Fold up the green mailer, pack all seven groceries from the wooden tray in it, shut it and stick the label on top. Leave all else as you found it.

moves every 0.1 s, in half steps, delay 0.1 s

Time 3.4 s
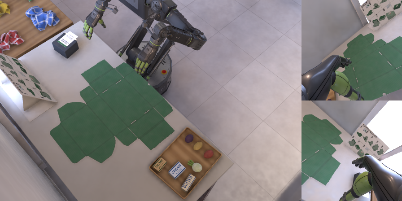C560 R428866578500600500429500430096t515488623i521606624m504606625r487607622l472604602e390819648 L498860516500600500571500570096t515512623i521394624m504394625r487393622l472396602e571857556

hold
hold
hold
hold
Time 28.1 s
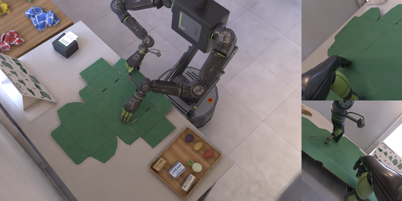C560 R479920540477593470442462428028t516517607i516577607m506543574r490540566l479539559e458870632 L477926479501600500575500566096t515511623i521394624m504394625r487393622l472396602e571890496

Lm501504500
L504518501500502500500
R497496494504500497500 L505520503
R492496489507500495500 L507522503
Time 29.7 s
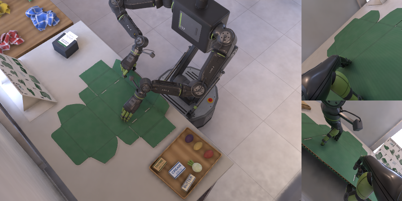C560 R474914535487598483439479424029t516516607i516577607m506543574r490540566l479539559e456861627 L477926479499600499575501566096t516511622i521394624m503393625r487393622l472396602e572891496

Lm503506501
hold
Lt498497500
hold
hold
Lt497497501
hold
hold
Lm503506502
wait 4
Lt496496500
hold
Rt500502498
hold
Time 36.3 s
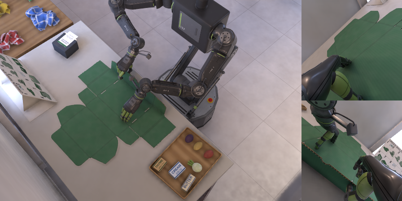C560 R469912530487598484439479424028t516516607i516577607m506543574r490540566l479539559e456859625 L477927478499600498575502566096t515510622i521394624m504393625r487393622l472396602e572891496

R504500501
Lm503511502
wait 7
R507502503
R511506508
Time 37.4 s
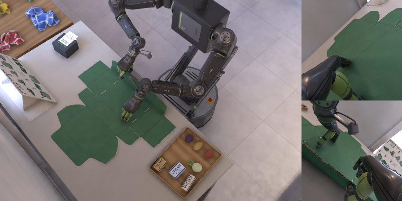C560 R470912531487598484439479424028t516516607i516577607m506543574r490540566l479539559e456860626 L477927478499600498575502566096t515510622i521394624m504393625r487393622l472396602e572891496

R516510514
R517512516
R517514516
R514514512
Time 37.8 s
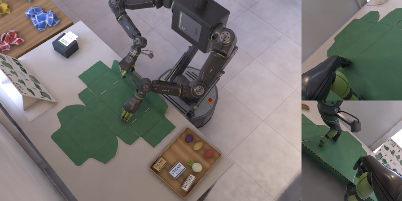C560 R472914533487598484439479424028t516517607i516577607m506543574r490540566l479539559e456861627 L477927478499600498575502566096t515510622i521394624m504393625r487393622l472396602e572891496

R512512510
R509510509
hold
hold
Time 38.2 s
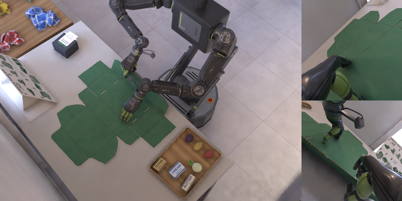C560 R475917536487598484439479424028t516517607i516577607m506543574r490540566l479539559e457863628 L477927478499600498575502566096t515510622i521394624m504393625r487393622l472396602e572891496

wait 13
Lm503511501
hold
hold
hold
hold
hold
Lm503512502
hold
hold
hold
hold
hold
hold
hold
hold
Lm502512503
hold
hold
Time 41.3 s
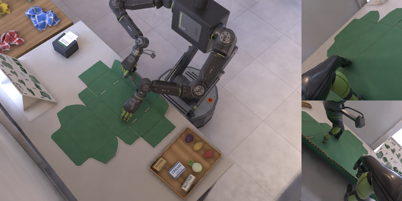C560 R475917536487598484439479424028t516517607i516577607m506543574r490540566l479539559e457864628 L477927478499600498575502566096t515510622i521394624m504394625r487393622l472396602e572891496

hold
hold
Lt498498500
Lm502511501
hold
hold
hold
Lt499498501
hold
hold
hold
Lt499498500
hold
Lm503510501
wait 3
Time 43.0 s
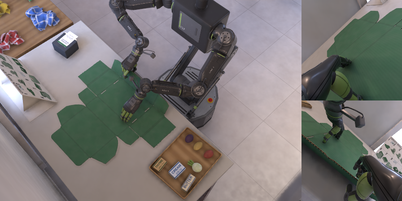C560 R475917536487598484439479424028t516517607i516577607m506543574r490540566l479539559e457864628 L477927478499600499575502566096t515509622i521394624m504394625r487393622l472396602e572891496

Lm502510502
hold
R504500501 L509516507t499498500 B501500500
R509500505 L512516510 B504500500
R511498508 L516516512m502511502 B506500500
R512498510 L519516515t500499500 B508500500
R516498514e499496504 L521516519 B510500500
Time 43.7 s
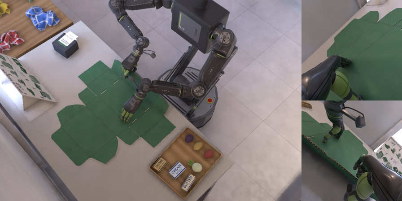C560 R475917536487598484439479424028t516517607i516577607m506543574r490540566l479539559e456864627 L477927478499600498576502566096t515509622i521394624m504393625r487393622l472396602e572892495

R519498517e499496504 L523516521e519510495 B512500500
R521498519e501500506 L526516522m502512502 B514500500
R523500521 L528516524t500499501 B515500500
R523500521 L528518524 B515500500
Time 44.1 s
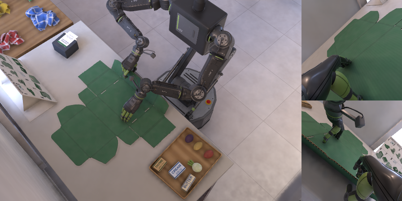C560 R475917536487598484439479424028t516517607i516577607m506543574r490540566l479539559e452864625 L477927478499600498576502566096t515509622i521394624m504393625r487393622l472396602e572893490

R523500521 L528518526 B515500500
R523498521 L531518528 B516500500
R523498521 L530518526 B515500500
R521498519 L528518524 B514500500
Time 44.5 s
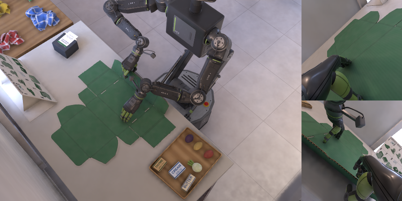C560 R475917536487598484439479424028t516517607i516577607m506543574r490540566l479539559e448865622 L477926478499600498575502566096t515510622i521394624m504394626r487393622l472396602e571896486

R519498517 L526518524 B513500500
R517498516 L526518522t501498500m502509501 B512500500
R516500514 L521518519 B510500500
R514500510e498498498 L519518515 B508500500
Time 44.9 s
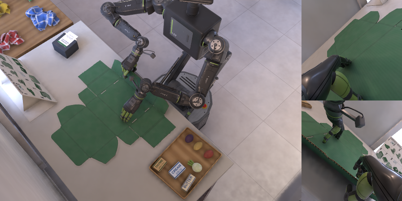C560 R475917536487598484439479424028t516517607i516577607m506543574r490540566l479539559e444867619 L477926478499600498576502566096t515510622i521394624m504394626r487393622l472396602e570897482

R509498507 L514516512 B505500500
L511516508 B503500500
R505498503
R502498502 Lm501509502
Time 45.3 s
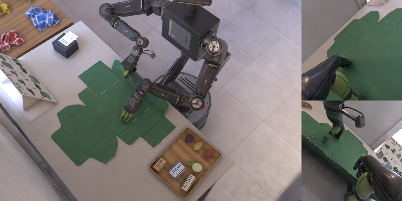C560 R475917536487598484439479424028t516517607i516577607m506543574r490540566l479539559e442866617 L477927478499600498576502565096t515510622i521394624m505394625r487393622l472396602e569898480

Lm501508502
hold
hold
L502498500500500500500
hold
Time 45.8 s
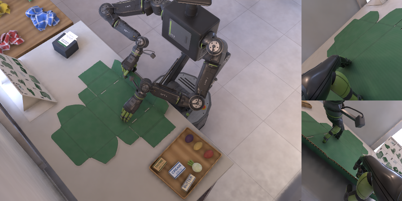C560 R475917536487598484439479424028t516517607i516577607m506543574r490540566l479539559e442866617 L477927478499600498576502565096t515509622i521394624m504394625r487393622l472396602e569898480

L502500500t500500501
Lt500503501m500504500
Lm500502500
Lt500503500
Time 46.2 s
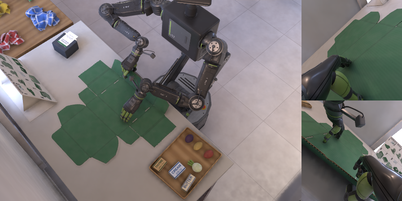C560 R475917536487598484439479424028t516517607i516577607m506543574r490540566l479539559e442866617 L477926478498600498576503565096t516510623i521394624m505398626r487393622l472396602e569898480

Lm499500500
Lm499499500
Lt499501500
L502490500500502500500m499498500
L502476500500506500500m499497500
L500474500500516500500m500497499
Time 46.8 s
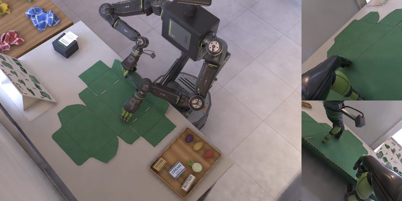C560 R475917536487598484439479424028t516517607i516577607m506543574r490540566l479539559e442866617 L477926478499600498576502565096t515513623i521394624m504397626r487393622l472396602e569898480

L498486502500526500500t500499500
L498494502500532500500
L499498504502534500500m500499500
L499498504500534500500
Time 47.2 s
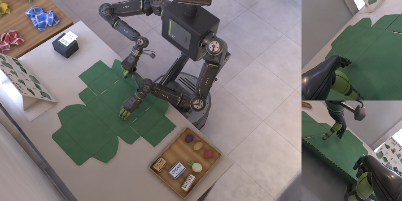C560 R475917536487598484439479424028t516517607i516577607m506543574r490540566l479539559e442866617 L476923479499600498586502551096t515513623i521394624m504394625r487393622l472396602e571896477

L497498505500534500500
L497498505500534502500
L498498502500534502500
L498496502500534500500
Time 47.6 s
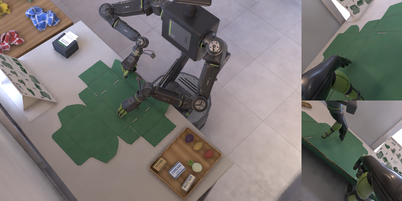C560 R475917536487598484439479424028t516517607i516577607m506543574r490540566l479539559e442866617 L475923479498600499596502527096t515512623i521394624m504394625r487393622l472396602e573894475

L499496504500534500500
L499498504500534500500
L499500504502534500500
L497498505502534502500
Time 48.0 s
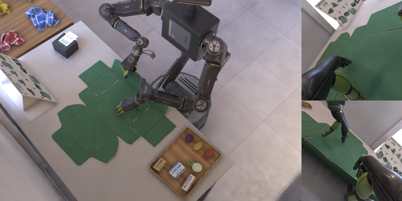C560 R475917536487598484439479424028t516517607i516577607m506543574r490540566l479539559e442866617 L475923480498600499600502501096t515512623i521394624m504394625r487393622l472396602e573891473

L497498505500534502500
L499496504500534500500
L499496504500534500500
L497498505500534500500
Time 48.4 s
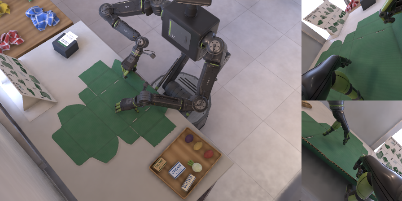C560 R475917536487598484439479424028t516517607i516577607m506543574r490540566l479539559e442866617 L474923481498600500597502476096t515512623i521394624m504394625r487393622l472396602e571889472

L497498505500534500500
L499498504500534500500
L499498504500534500500
L497496505500534500500
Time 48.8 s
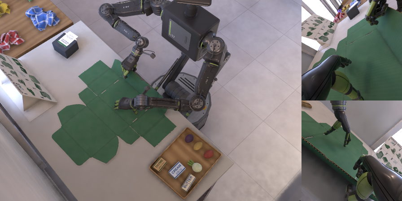C560 R475917536487598484439479424028t516517607i516577607m506543574r490540566l479539559e442866617 L473923482498600501588502452096t515512623i521394624m504394625r487393622l472396602e567887473

L496496503500534500500
L499498504500528500500
L500498502500518502500
L502502502500510500500
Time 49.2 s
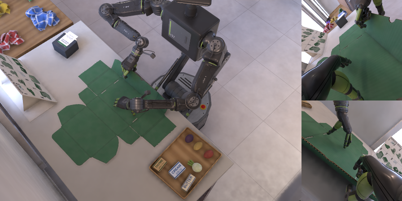C560 R475917536487598484439479424028t516517607i516577607m506543574r490540566l479539559e442866617 L472923482499600501573502432096t515512623i521394624m504394625r487393622l472396602e561884474

L502508500
L502514500
L502516500
L502512502
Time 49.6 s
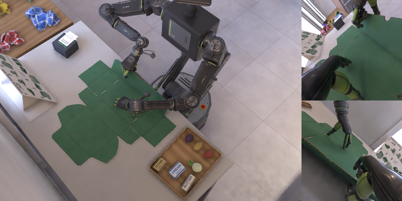C560 R475917536487598484439479424028t516517607i516577607m506543574r490540566l479539559e442866617 L472925482499600501570502429096t515512623i521394624m504394625r487393622l472396602e560885475

L502508502
L502504502
L502506500
L502510500
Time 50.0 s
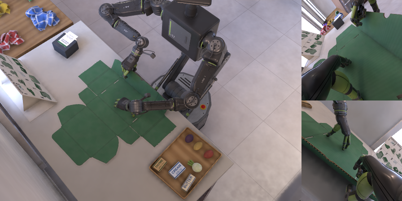C560 R475917536487598484439479424028t516517607i516577607m506543574r490540566l479539559e442866617 L472926483498600502570502429096t515512623i521394624m504394625r487393622l472396602e560886475

L502512502
L502516502
L502518502
L504518499t501499501
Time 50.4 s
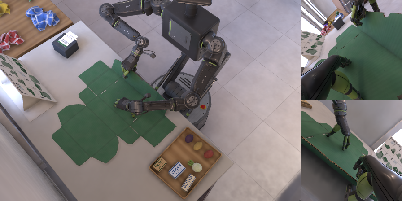C560 R475917536487598484439479424028t516517607i516577607m506543574r490540566l479539559e442866617 L471927483497600502570503429096t515513622i521394624m504395625r487393622l472396602e560886475

L504518499t501498501m499498501
hold
Lt500497500
Lt500496500m499497501
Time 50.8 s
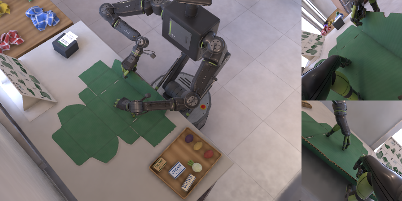C560 R475917536487598484439479424028t516517607i516577607m506543574r490540566l479539559e442866617 L471927483497600502570504429096t515514622i521394624m505395625r487393622l472396602e560886476

Lt500496501
Lt500494502
hold
Lt500493502m498498501
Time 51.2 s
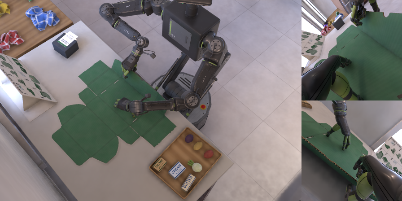C560 R475917536487598484439479424028t516517607i516577607m506543574r490540566l479539559e442866617 L471927482497600502570504429096t515514622i521394624m505394625r487393622l472396602e560886475

Lt500494502
hold
Lm498498501
hold
Lt500494502m498497501
R500496500
R498490498
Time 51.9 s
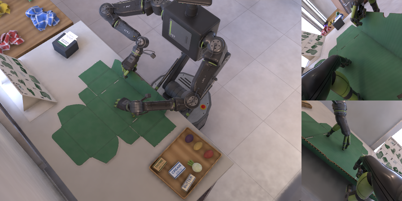C560 R475917536487598484439479424028t516517607i516577607m506543574r490540566l479539559e442866617 L472927482497600502570504429096t515513623i521394624m504394626r487393622l472396602e560886475

R493484493 Lt501494502
R486482488 Lm498497500
R481482481 Lt501494502
R476482477
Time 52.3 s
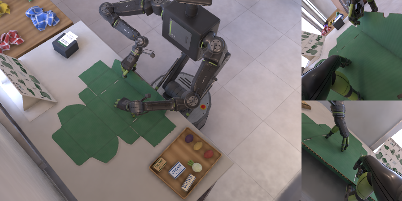C560 R474915535487598484439479424028t516517607i516577607m506543574r490540566l479539559e442865616 L472926482497600502570504429096t515512623i521394624m504394626r487393622l472396602e560886475

R474484476
R472486474
R471490472 Lm497497500
R469496470e498488490
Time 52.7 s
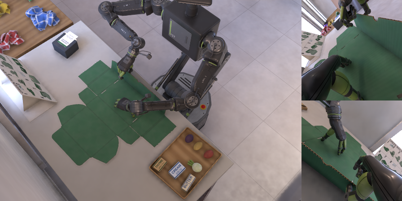C560 R468911529487598484439479424029t516516607i516577607m506543574r490540566l479539559e441862616 L472926482497600502570504429096t515512623i521394624m504394626r487393622l472396602e560886475

R469500470 Lm498498500
R471504472t500501500
R474508474 Lm499500500
R474510474 Lm500501500
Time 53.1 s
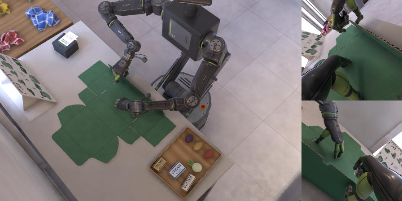C560 R462912523487598484439479424029t516516607i516577607m506543574r490540566l479539559e441861614 L471927482497600502570503429096t515512623i521394624m502391625r487393622l472396602e560886475

R476514475 Lt500494502m500502501
R478516477 Lm501502501
R481518481t499502499 Lm501503501
R483518482
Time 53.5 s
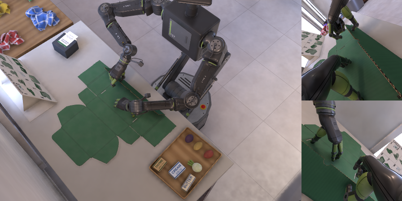C560 R457915518487598484439480424029t516516607i516577607m506543574r490540566l479539559e441862612 L471927483497600501570503429096t515512623i521394624m502391625r487393622l472396602e560886476

R484516486t499502499 Lm501504501
R486516488e501500494 Lm502504502
R490518489 Lm503505502
R491516491 Lt502494502
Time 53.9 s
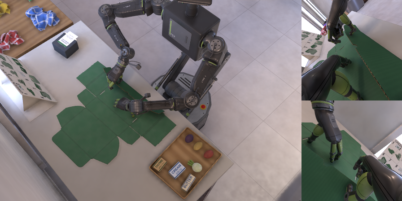C560 R454917515487598484439480424028t515517606i516577607m506543574r490540566l479539559e441863610 L471927483497600501571503429096t514512623i521394624m502391624r487393622l472396602e560886476

R495516495t501500500
R495514497t502500500 Lt502495501m503506501
hold
Lt503495502m504506502
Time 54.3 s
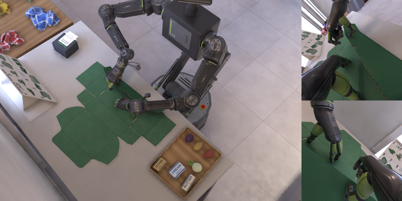C560 R454918515487598484439479424028t515517606i516577607m506543574r490540566l479539559e441863610 L471927483497600501571503429096t514512623i521394624m502392625r487393622l472396602e560885476

Rt502500500 Lm504507502
R500508500
R505500505
R512492510t502500500 Lt503494502m503507502
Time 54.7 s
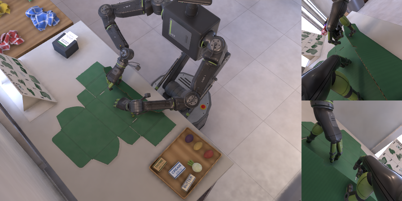C560 R453917515487598484439480424028t515517606i516577607m506543574r490540566l479539559e441863610 L471927483497600501571503429096t514512623i521394624m504392625r487393622l472396602e560885476

R521484517t502499500
R528478524 Lm502507502
R533476529 Lm502508502
R533480531
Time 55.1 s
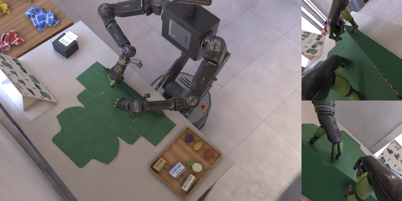C560 R457914518487598484439479424028t517517607i516577607m506543574r490540566l479539559e441862612 L471927482497600502571503429096t516512623i521394624m505392625r487393622l472396602e560885476

R533486531t500499500e498492510
R533492531 Lm501508501
R533496529
R531500528 Lm501509501
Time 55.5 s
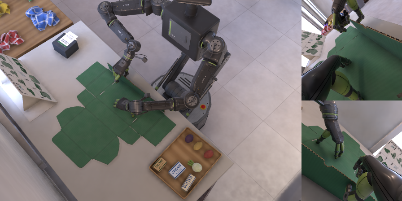C560 R464911525487598483439479424029t517516607i516577607m506543574r490540566l479539559e441861614 L471927482497600502571503429096t516512623i521394624m505393625r487393622l472396602e560886476

R531506528t499500500
R528508526 Lm501509502
R526510522 Lt501494502
R521510517
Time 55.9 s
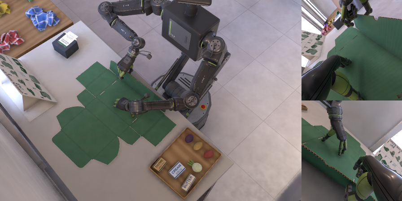C560 R470912531487598484439479424029t517516607i516577607m506543574r490540566l479539559e441863616 L471927483497600501571503429096t515512623i521394624m504393625r487393622l472396602e560886476

R514508514
R509506509
Lm501509502
hold
